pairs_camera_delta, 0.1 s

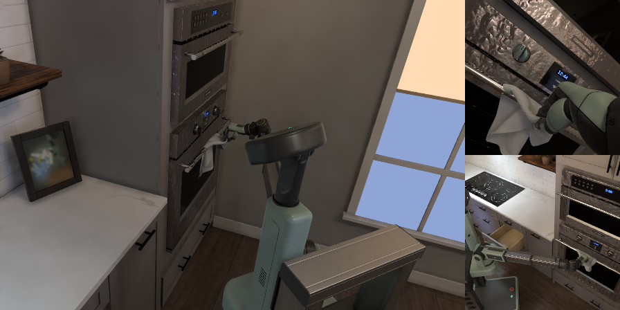R -38 -83 2019, -54 63 55, -75 -66 3, 0, tips 15 39 125, 22 50 125, 4 48 126, -12 47 122. Camera 1938, 11 -88 -47

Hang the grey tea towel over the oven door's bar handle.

position x=+1 y=+44 z=+22 rotation rx=-2.0 ry=+2.3 rz=-4.8 thumb thumb_x=+4 thumb_y=+32 thumb_z=-16 index index_x=-3 index_y=-20 index_z=-10 middle middle_x=+1 middle_y=-11 middle_z=-5
